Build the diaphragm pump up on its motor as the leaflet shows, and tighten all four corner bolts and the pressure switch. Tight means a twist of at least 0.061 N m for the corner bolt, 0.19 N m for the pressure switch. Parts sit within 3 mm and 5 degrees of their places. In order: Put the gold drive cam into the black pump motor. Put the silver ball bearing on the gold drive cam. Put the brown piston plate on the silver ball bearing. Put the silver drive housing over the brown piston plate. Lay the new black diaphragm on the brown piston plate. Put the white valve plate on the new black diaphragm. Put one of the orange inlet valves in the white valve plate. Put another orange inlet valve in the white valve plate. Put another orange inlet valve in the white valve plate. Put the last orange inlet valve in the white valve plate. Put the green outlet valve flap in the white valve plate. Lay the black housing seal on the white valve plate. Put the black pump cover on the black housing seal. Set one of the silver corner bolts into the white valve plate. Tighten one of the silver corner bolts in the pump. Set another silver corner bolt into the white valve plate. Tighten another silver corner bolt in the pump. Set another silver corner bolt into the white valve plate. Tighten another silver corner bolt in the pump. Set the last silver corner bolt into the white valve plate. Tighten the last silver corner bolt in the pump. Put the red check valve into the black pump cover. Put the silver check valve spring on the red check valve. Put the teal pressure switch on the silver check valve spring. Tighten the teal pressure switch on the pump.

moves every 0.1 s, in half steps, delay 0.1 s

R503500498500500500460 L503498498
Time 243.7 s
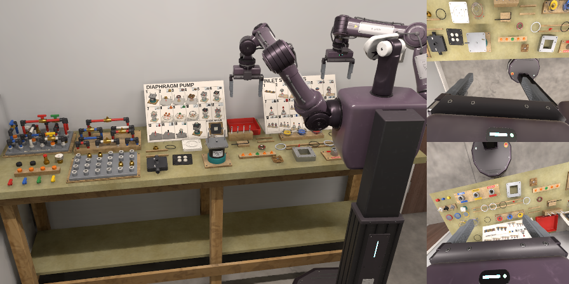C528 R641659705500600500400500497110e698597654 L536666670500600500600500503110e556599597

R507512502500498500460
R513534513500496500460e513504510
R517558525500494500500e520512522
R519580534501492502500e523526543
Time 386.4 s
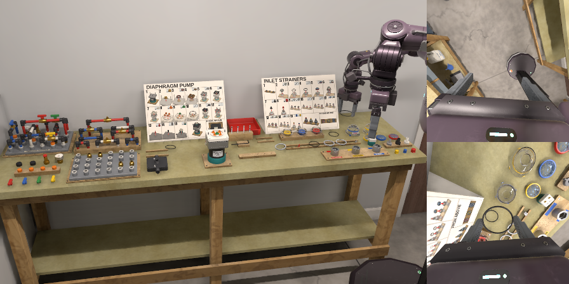C528 R676727754500600500564500423069e743632744 L616636533500600500538500592110e690569521

B522524489
B525527487
B529530485
B532534484
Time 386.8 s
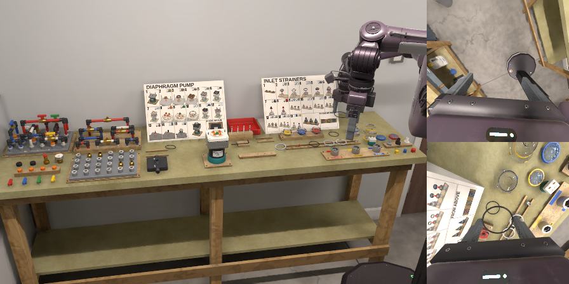C528 R667727749500600500561500421069e734632737 L599635531500600500542500591110e672569516

B534537483
B536539482
B539541481
B541544480
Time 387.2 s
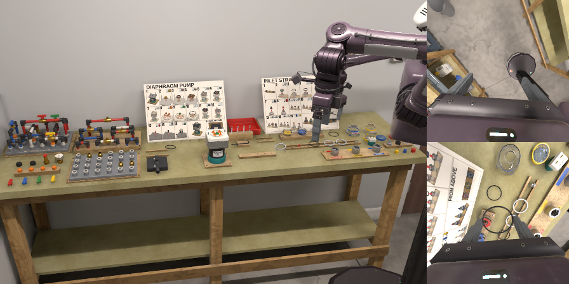C528 R653727743500600500556500417069e719632727 L572636529500600500547500588110e645569510

B543546479
B545547477
B547549477
B548551476
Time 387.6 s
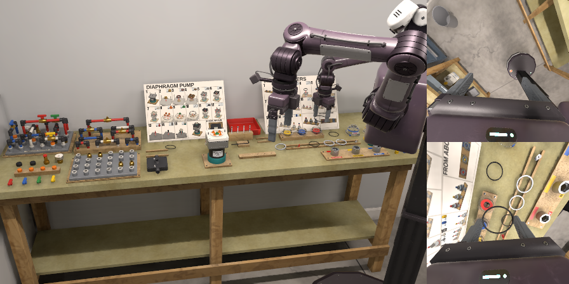C528 R636726737500600500551500414069e701632716 L541636529500600500553500585110e612569504

B549551476
B550552475
B550553475
B550553475
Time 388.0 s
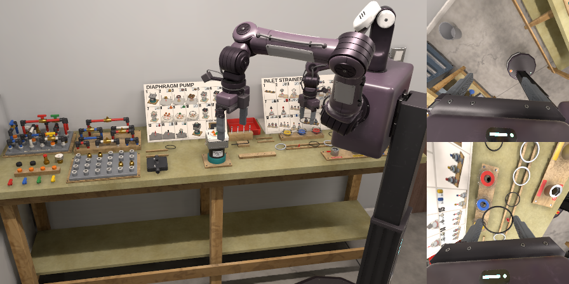C528 R616727731500600500544500410069e680632705 L505636531500600500559500581110e575569501

B550552476
B550552476
B550552475
B548551476
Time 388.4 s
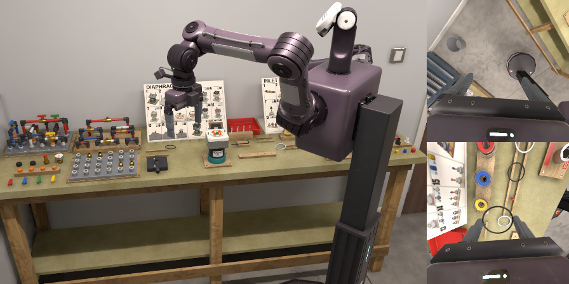C528 R596726727500600500537500407069e658632697 L470636536500600500565500576110e537569501

B547550477
B546548477
B545547477
B543545479
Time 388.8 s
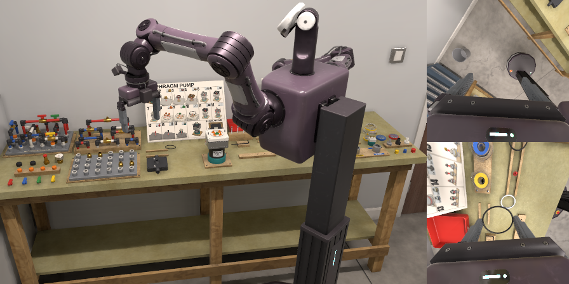C528 R577726725500600500530500405069e637632690 L438636543500600500570500571110e503569504

B540543480
B538541481
B536538482
B533535484
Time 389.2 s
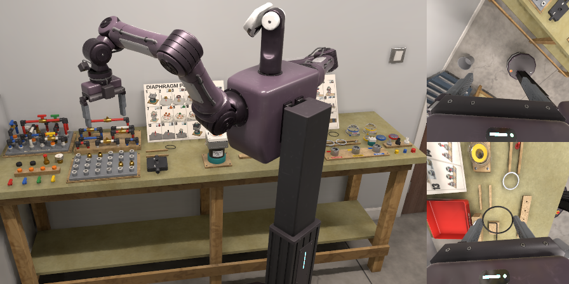C528 R561726724501600500524500403069e618632685 L411636551500600500574500567110e474569507

B530532485
B528529486
B525526488
B521523489
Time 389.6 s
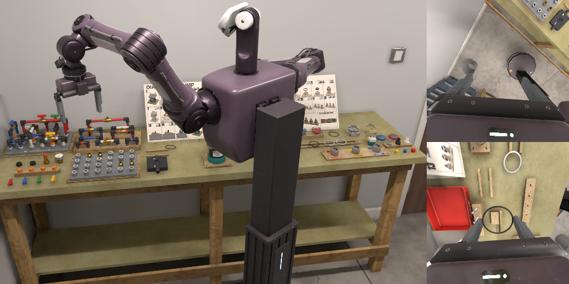C528 R549726724501600500520500402069e605632683 L392636557500600500577500564110e453569511

B517520491
B514516493
B511512495
B507508496
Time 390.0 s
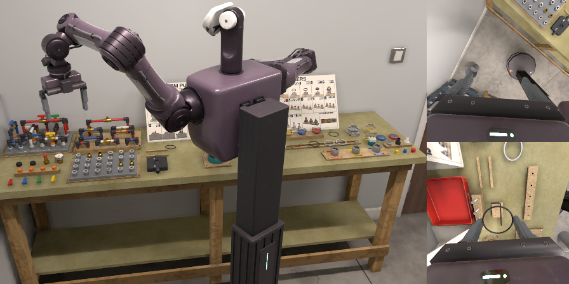C528 R543726724501600500518500402069e598632682 L382636561500600500579500562110e442569513

B504504498
hold
hold
hold
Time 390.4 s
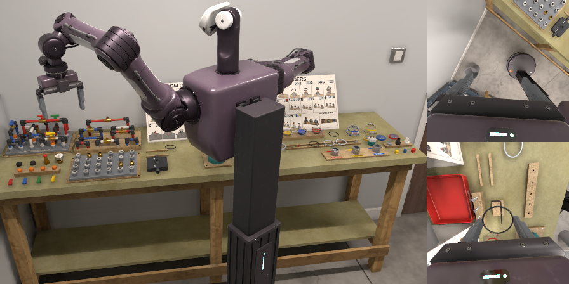C528 R542726724500600500517500402069e597632682 L381636562500600500579500561110e440569514

hold
hold
hold
R490486485500496500500
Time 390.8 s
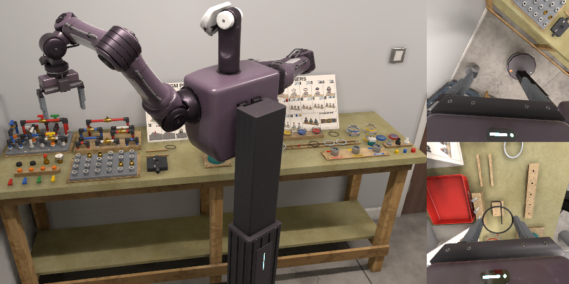C528 R542727724500600500517500402069e597632682 L381636562500600500579500561110e440569514

R478470469500490500500
R467454455500484500500
R460442445500482500500
R455438443500482500500
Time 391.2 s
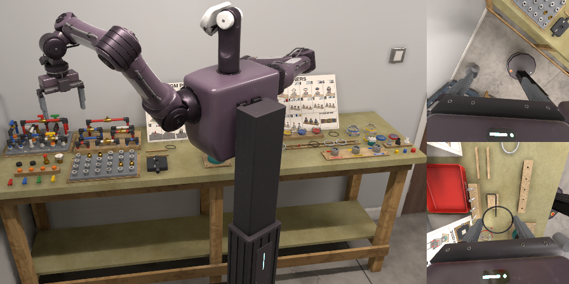C528 R535717716500600500528500404069e597630681 L381636562500600500579500561110e440569514

R455442443500482500500e485480510 Le497500502
R449448438499480498500e477468516
R443456431497476500500e465462520
R439478429497474500500e450462524
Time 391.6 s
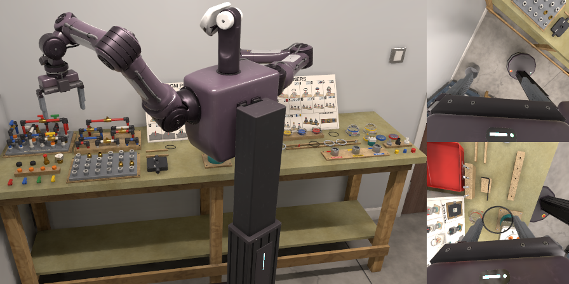C528 R524706702500600500543500410069e593624684 L381636562500600500579500561110e440569514

R434504430500474500500e440460527
R435522434500476500500e433472528
R440532440498478501500e430486524
R457538458498484501500
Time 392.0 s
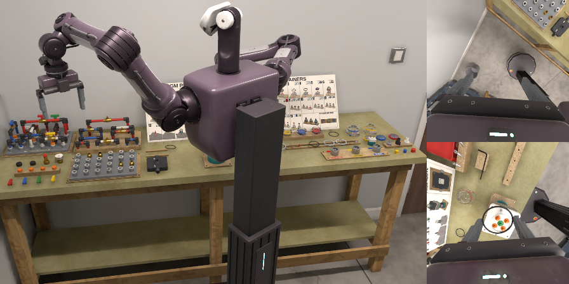C528 R509710688501600500559499419069e578618690 L381636562500600500579500561110e440569514

R478536479501492502500
R494524492500496503500
hold
R504500499500500500500
